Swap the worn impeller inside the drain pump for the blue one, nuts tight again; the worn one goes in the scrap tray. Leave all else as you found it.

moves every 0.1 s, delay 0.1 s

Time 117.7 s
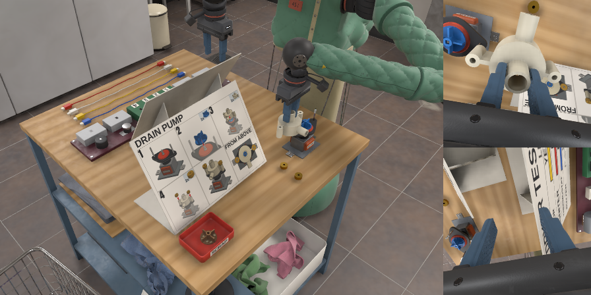C541 R494657542499600501429498570055e434593653 L556688505501600498431499428027e678661506

L535497549e527502508
L530501542501501500500e524503508
L523504532e518503506
L514509520
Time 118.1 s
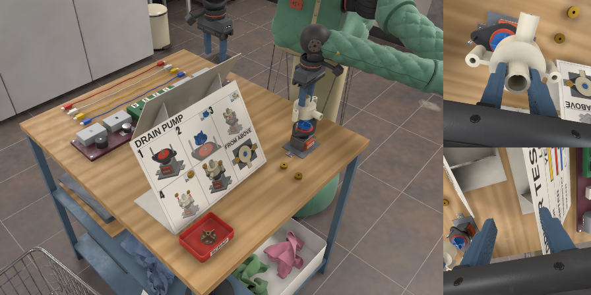C541 R494657542499600501429498570055e434593653 L569688522501600499430500429027e690661510

L506511509
L501506503
hold
hold
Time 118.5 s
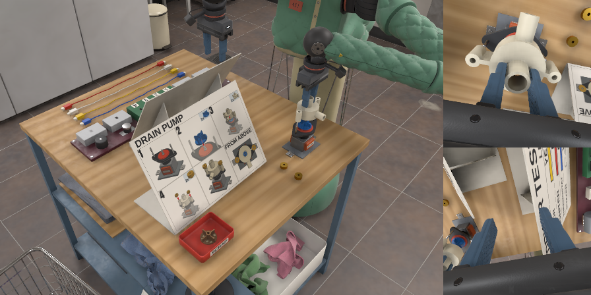C541 R494657542499600501429498570055e435593653 L571691523501600499430500429027e692663510

hold
hold
hold
L499499502
L499500503
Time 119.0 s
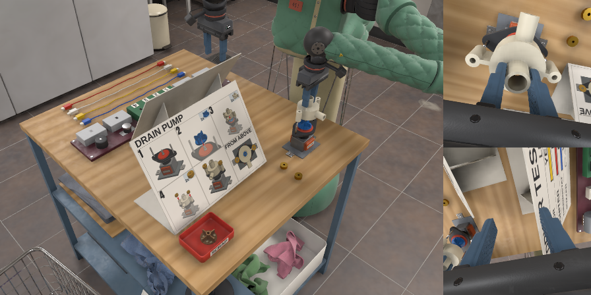C541 R494657542499600501429498570055e435593653 L571691524501600499430500429027e692663511

L499501503
L500503502
L500503502
L500503502
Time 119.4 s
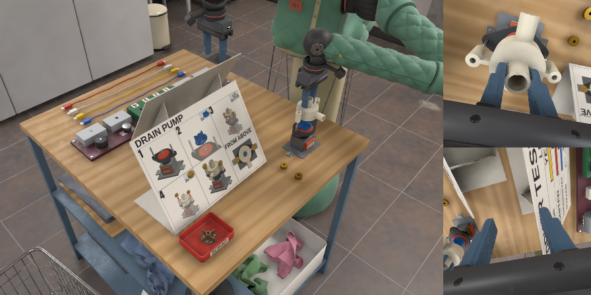C541 R494657542499600501429498570055e435593653 L571693524501600499430500429027e692663511

L500503502
L500504501
L500503501
L500504502
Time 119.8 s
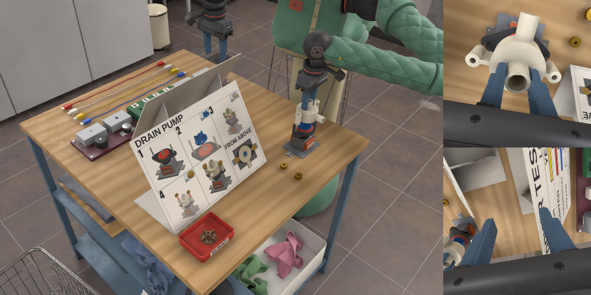C541 R494657542499600501429498570055e435593653 L571695524501600499430500429027e693664511

L500504502
L500504502
L500504502
L500504502
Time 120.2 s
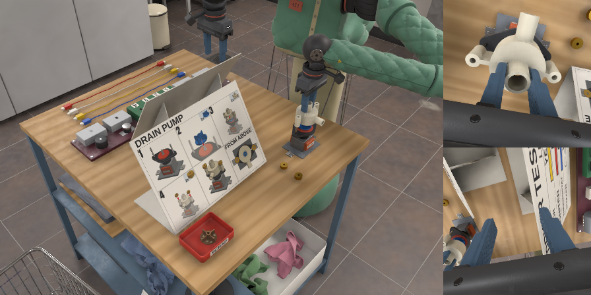C541 R494657542499600501429498570055e435593653 L571697524501600499430500429027e693665511

L500504502
L500504502
L500503502
L499503502
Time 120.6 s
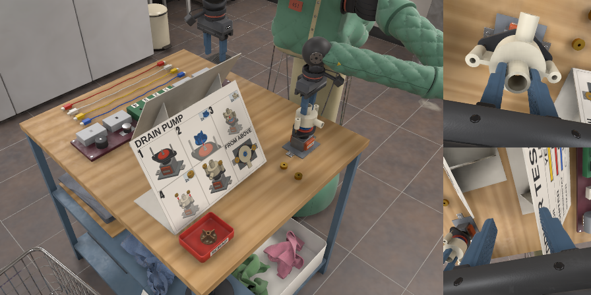C541 R494657542499600501429498570055e435593653 L571700524501600499430500429027e693666511

L499504502
L500504502
L500504501
L500504501
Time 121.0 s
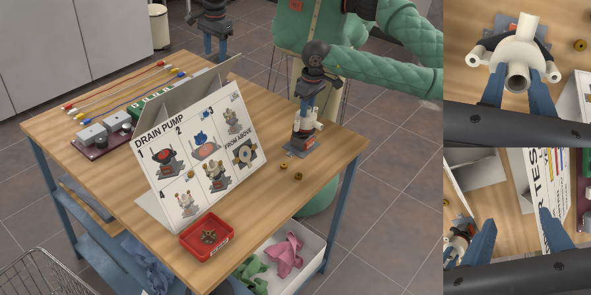C541 R494657542499600501429498570055e435593653 L571702524501600499430500429027e693667512

L500504501
L500503502
L500503502
L500503502
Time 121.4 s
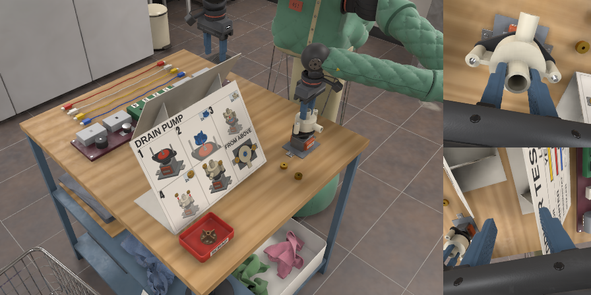C541 R494657542499600501429498570055e435593653 L571704524501600499430500429027e694668512

L500502502
L500500502
hold
L500500502500501500500
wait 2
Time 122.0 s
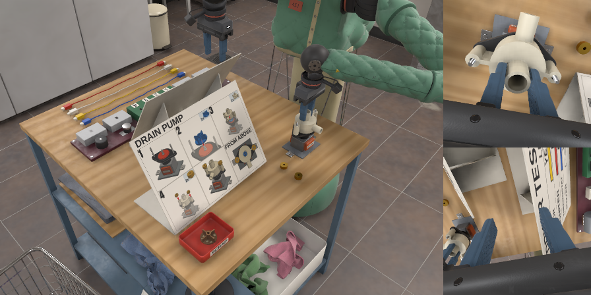C541 R494657542499600501429498570055e435593653 L571705524501600499429500429027e694669512

L500498501500500500500
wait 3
L500499502500500500515
hold
hold
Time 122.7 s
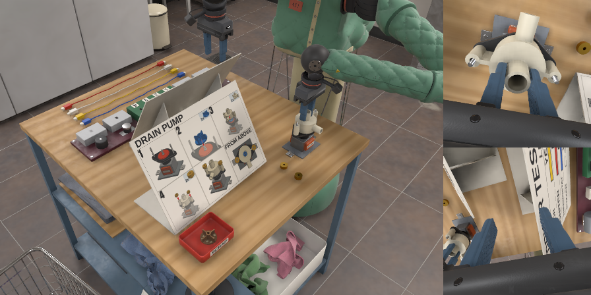C541 R494657542499600501429498570055e435593653 L571705524501600499429500429027e694669512

hold
hold
L499492502
L499484502
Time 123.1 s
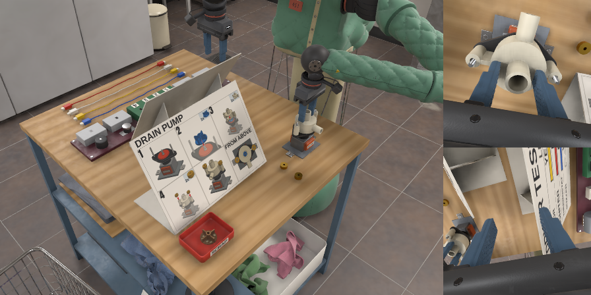C541 R494657542499600501429498570055e435593653 L571705524501600499429500429042e694668512

L498477502
L498473501500501500500
L494476494500506500500
L489482485500511500500
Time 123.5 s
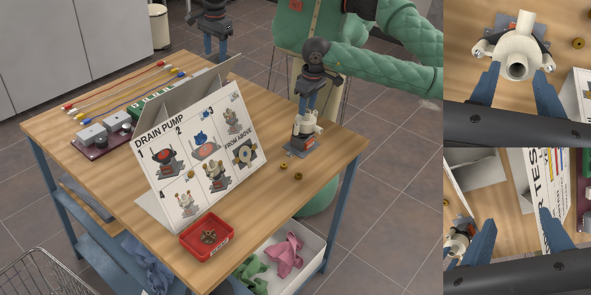C541 R494657542499600501429498570055e435593653 L570698524501600499429500429042e692666511

L483490474500518500500
L477496466500524500500
L473503460499529500500e471501492
L472508459499530500500e471502492
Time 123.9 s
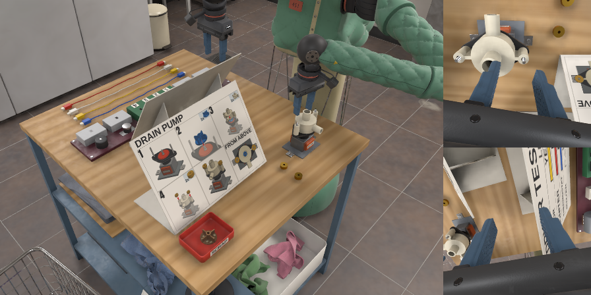C541 R494657542499600501429498570055e435593653 L562693511501600500411501454042e683665508

L475516463499527500500e473506494
L480525471499521500500
L487534481499514500500
L495541492
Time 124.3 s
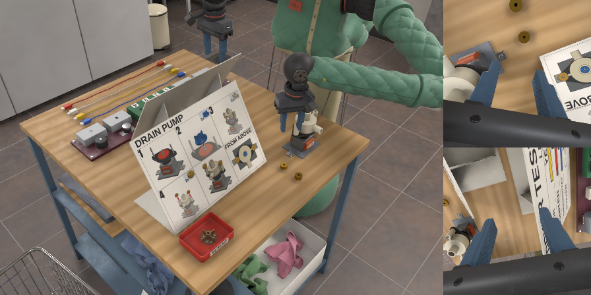C541 R494657542499600501429498570055e435593653 L552702496501600499401501487042e676668507

L499544499499502501500
L500541501
L500532501
L500524502500500500500e495509501
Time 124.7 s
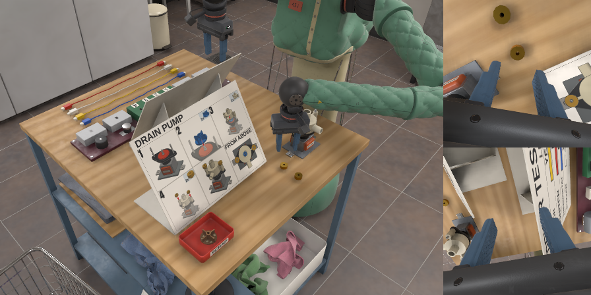C541 R494657542499600501429498570055e435593653 L551718495500600499400500491042e676674508

L500513502
hold
hold
L500498501
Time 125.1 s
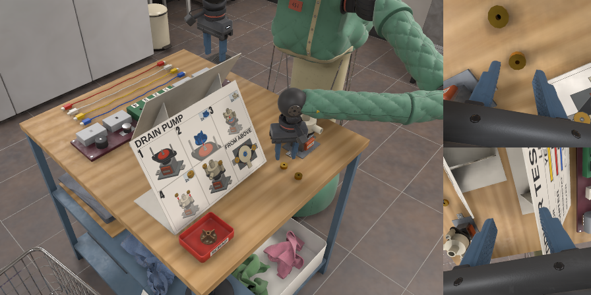C541 R494657542499600501429498570055e435593654 L551725495500600499400500491042e677676508

hold
L499500501
L499506502
L500513502
L500517502
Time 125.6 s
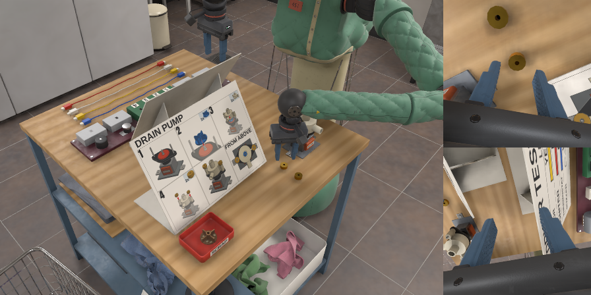C541 R494657542499600501429498570055e435593653 L551727495500600499400500491042e677677509

L500517501
L500515501
L500511501
L500505502
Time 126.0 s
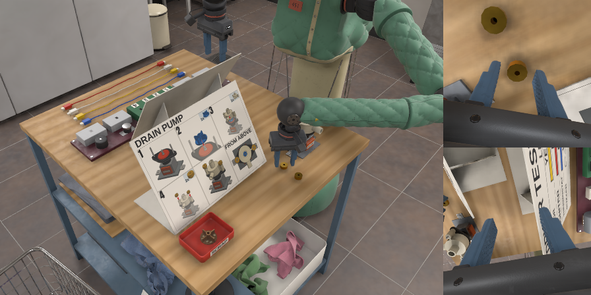C541 R494657542499600501429498570055e435593653 L551735495500600499400500491042e677680509

hold
hold
L500498501500500500477
hold
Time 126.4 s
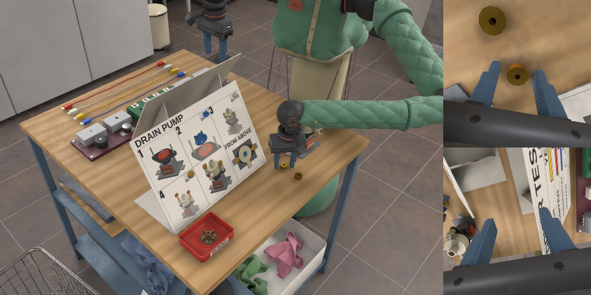C541 R494657542499600501429498570055e435593653 L551736495500600499400500491042e677680510

hold
hold
hold
L499492502
L499482502499500500493
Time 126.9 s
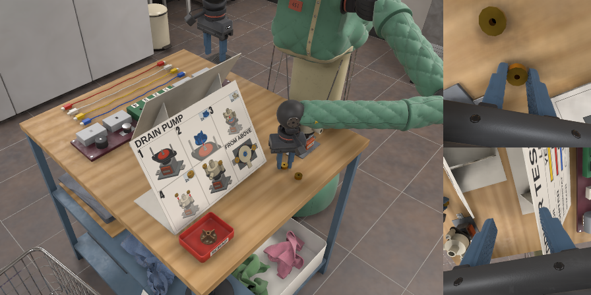C541 R494657542499600501429498570055e435593653 L551736495500600499400500491025e677680509

L499470501
L500459501e493485495
L500450501e492481494
L500443501e490480493
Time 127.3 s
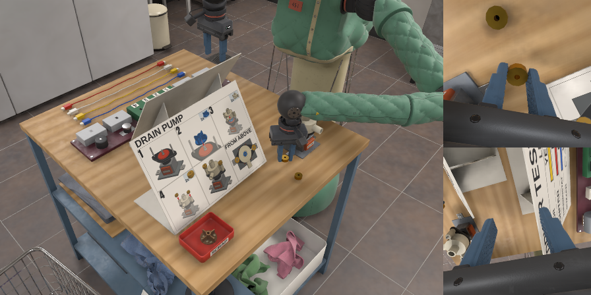C541 R494657542499600501429498570055e435593653 L551723495500600498400500491025e677674508

L501444502e491482494
L503452505501498499500e493485496
L509458513501493500500e499487498
L516467524500488500500e507490500
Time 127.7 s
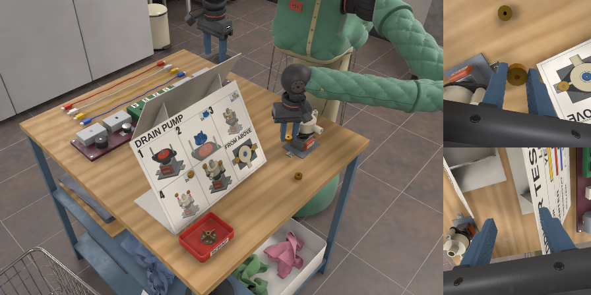C541 R494657542499600501429498570055e435593653 L552701496500600499401500488025e677666507

L525477535500483500500
L531484543500479500500
L536492548500476499500
L537497549501475499500
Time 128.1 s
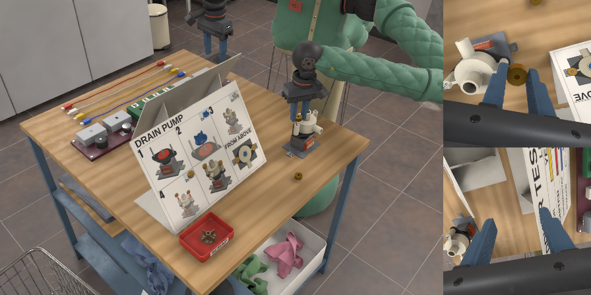C541 R494657542499600501429498570055e435593654 L564693510500600498407499463025e688664509

L534500545501477500500
L528501540501481500500e523499509
L522506533501485500500e517500508
L514511523500490499500e510504505
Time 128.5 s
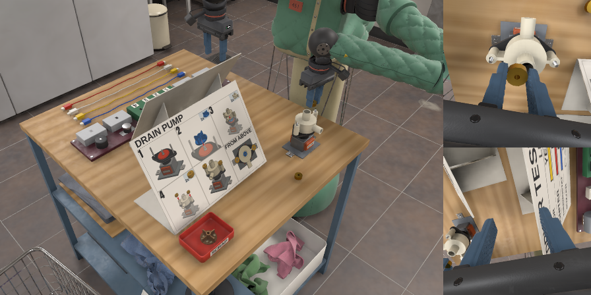C541 R494657542499600501429498570055e435593653 L576693527501600499421500439025e698663513

L508515514500494499500e505507503
L502515507
L500512503
hold
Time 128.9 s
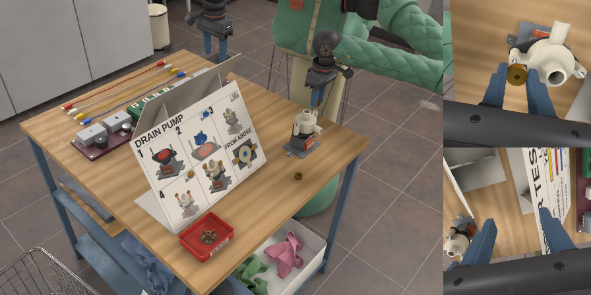C541 R494657542499600501429498570055e434593653 L580700533502600499428501431025e702665515

hold
hold
hold
L500499502
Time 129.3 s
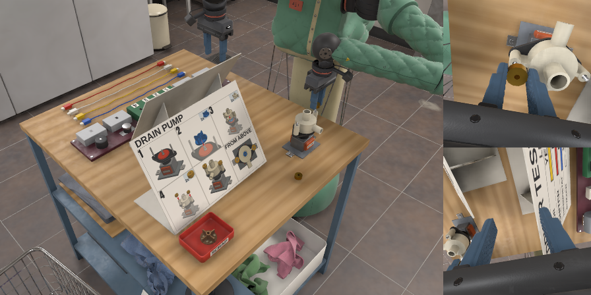C541 R494657542499600501429498570055e434593653 L580700533502600499428501431025e702665515

L501500502
L501502501
L500503501
L500504502
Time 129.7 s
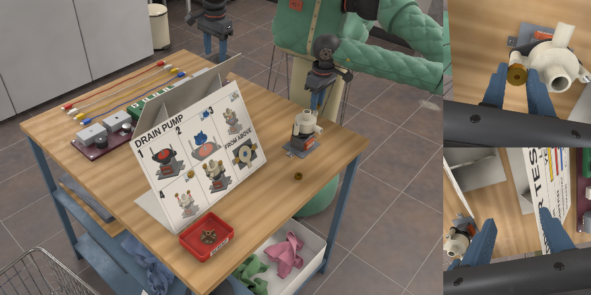C541 R494657542499600501429498570055e434593653 L581701533502600499428500431025e702665515

L500504502
L500504502
L500498502
hold
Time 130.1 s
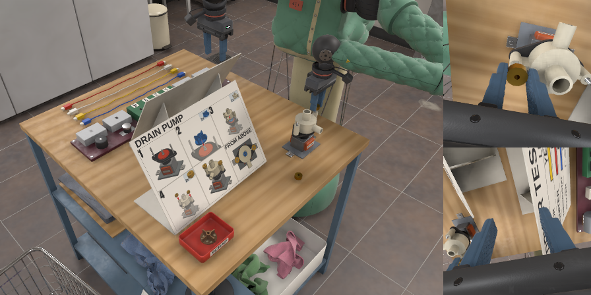C541 R494657542499600501429498570055e434593653 L581702533502600499428500431025e702666515

hold
hold
hold
hold
hold
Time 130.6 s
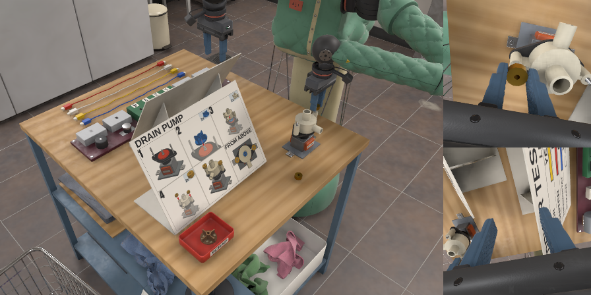C541 R494657542499600501429498570055e434593653 L581702533502600499428501431025e702666515

hold
L500499502
L500500502
L501501502
L500502502
L500502501
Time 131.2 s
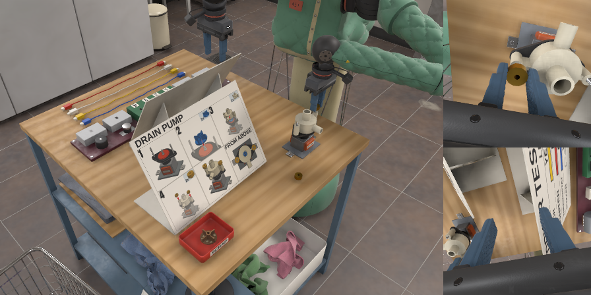C541 R494657542499600501429498570055e434593653 L581703533502600499428500431025e703666515

L500503501
L500502502
L500501502
L500501502500500500504
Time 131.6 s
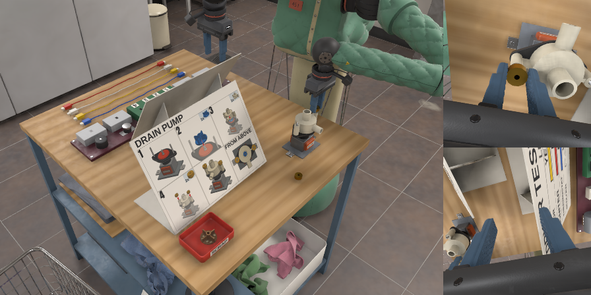C541 R494657542499600501429498570055e434593653 L581704533502600499427500431025e703667516

hold
L500498501
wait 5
L500499501500503500500
L500499502500522500500
L500499502500543500500
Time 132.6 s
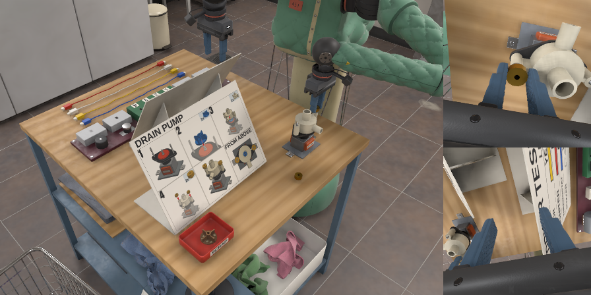C541 R494657542499600501429498570055e435593653 L581704533501600499426500432025e703667516

L500499502500555500500
L500499502500557500500
L500499502500556500500e497498498
L500499502500556500500e498497498
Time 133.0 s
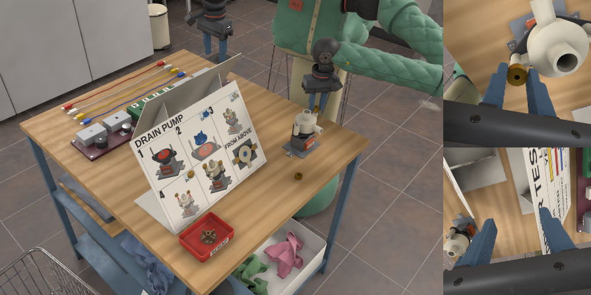C541 R494657542499600501429498570055e435593653 L580704533500600499400500506025e703666516

L501499502500557500500e498499499
L501499502500556500500e497500500
L501499502500555500500e497500499
L501499502499555500500e497500499
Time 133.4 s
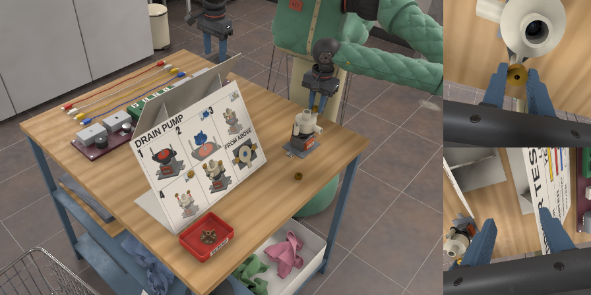C541 R494657542499600501429498570055e434593653 L579704533499600499436500577025e704665516

L501499502499555500500e496501499
L501499502500556499500e496500498
L501499502500555499500e496501498
L501499502499555499500e496501498
